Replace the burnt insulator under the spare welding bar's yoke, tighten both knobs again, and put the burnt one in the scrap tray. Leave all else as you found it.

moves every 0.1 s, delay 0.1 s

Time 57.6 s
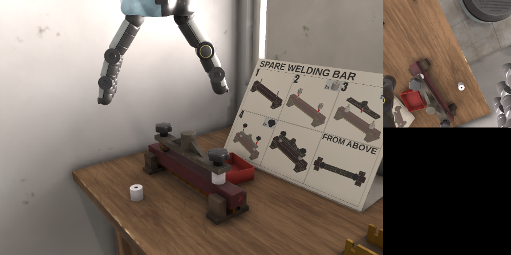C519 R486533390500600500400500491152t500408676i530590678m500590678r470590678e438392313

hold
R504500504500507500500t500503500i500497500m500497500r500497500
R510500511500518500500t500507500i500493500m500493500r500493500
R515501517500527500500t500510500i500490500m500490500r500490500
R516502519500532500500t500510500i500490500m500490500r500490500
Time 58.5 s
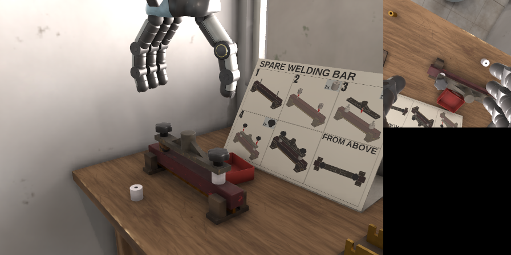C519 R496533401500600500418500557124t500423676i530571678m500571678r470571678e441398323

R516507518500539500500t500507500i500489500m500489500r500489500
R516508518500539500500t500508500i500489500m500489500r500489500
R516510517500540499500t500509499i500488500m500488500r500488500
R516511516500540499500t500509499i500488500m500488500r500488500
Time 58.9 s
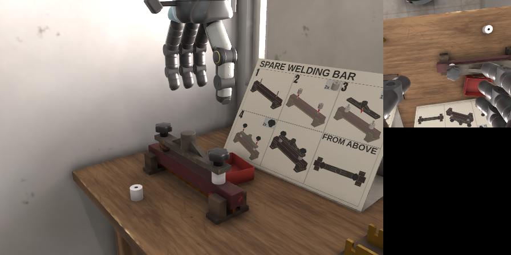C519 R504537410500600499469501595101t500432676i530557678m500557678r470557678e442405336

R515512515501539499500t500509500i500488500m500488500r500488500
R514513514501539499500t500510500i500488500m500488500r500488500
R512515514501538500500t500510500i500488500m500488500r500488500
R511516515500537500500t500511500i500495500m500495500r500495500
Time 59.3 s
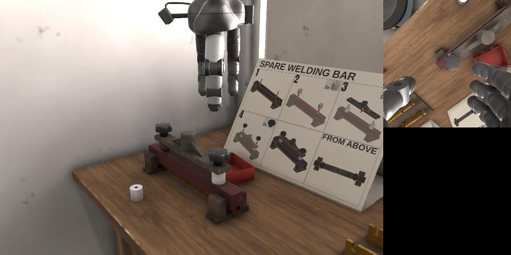C519 R510542415500600500519500598080t500441676i530544678m500544678r470544678e442410343

R510519513500536500500t500510500i500495500m500495500r500495500
R507521510500535499500t500511500i500496500m500496500r500496500
R505522506500532499500t500511500
R503522503501528499500t500503500i500498500m500498500r500498500
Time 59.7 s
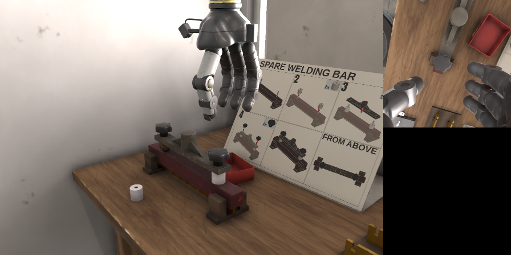C519 R514551420500600499570501572060t500454676i530537678m500537678r470537678e442420355

R502517501501520499500t500511498i500493499m500493499r500493499
R501508500t500502500i500499500m500499500r500499500
R500500500500502500500t500504500i500501500m500501500r500501500
R500499500
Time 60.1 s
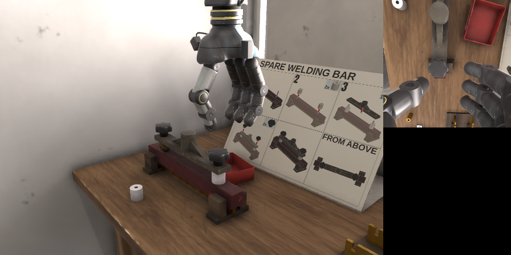C519 R514556421500600500582500558051t500460676i530535678m500535678r470535678e441423357

hold
R497505499500512500500
R494513496500531500500
R492520495500545500500
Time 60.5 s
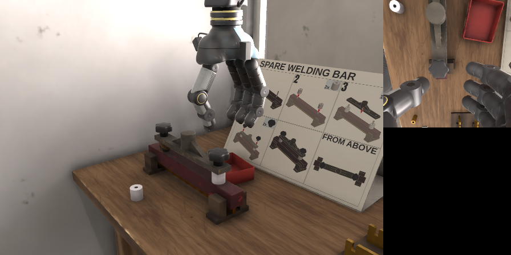C519 R513558420500600500592500540052t500461676i530536678m500536678r470536678e440424359

R492522495500550500500
R494522496500549499500
R496524496500545499500
R498523497500532500500
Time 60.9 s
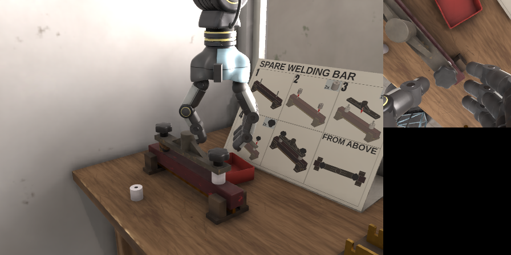C519 R511567418500600500598500478052t500461676i530536678m500536678r470536678e435428365

R500520497500515500500
R501513497
hold
R500501500
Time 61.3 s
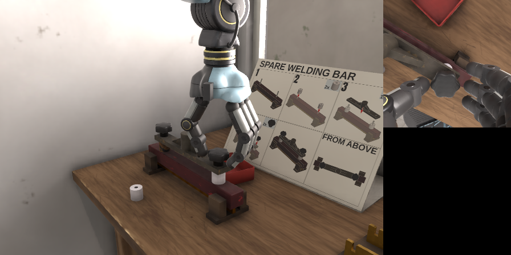C519 R511574417500600500591500458052t500461676i530536678m500536678r470536678e434433369

R500500500
hold
R500500500t500503500i500497500m500497500r500497500
R499500501t500507500i500493500m500493500r500493500
R499500502500499500500t500510500i500490500m500490500r500490500
R499500502t500512500i500489500m500489500r500489500
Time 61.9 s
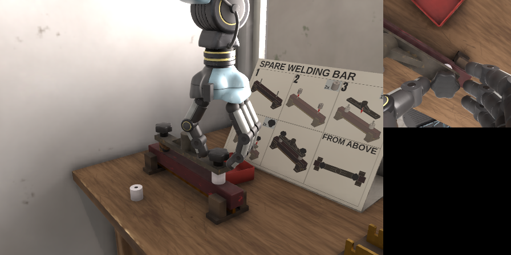C519 R511574418500600500591500459045t500464676i530533678m500532678r470532678e434433369

R499500501t500503500i500499500m500499500r500499500
R500500500500499500500t500510497i500497499m500496499r500497499
R500501500500489500500t500519492i500493497m500490496r500493497
R500501500500472500500t500525489i500489496m500486495r500489496
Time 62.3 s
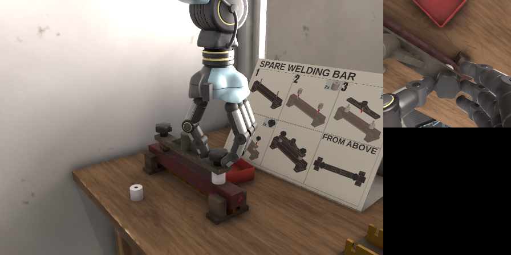C519 R510574418500600500592500461035t500470676i530526677m500529678r470526677e434433369

R501500500501458500500t500523491
R501499500501453500500t500524491i500492498m500482495r500492498e516492487
R502499500500451500500m500480495
R502498501500451500500
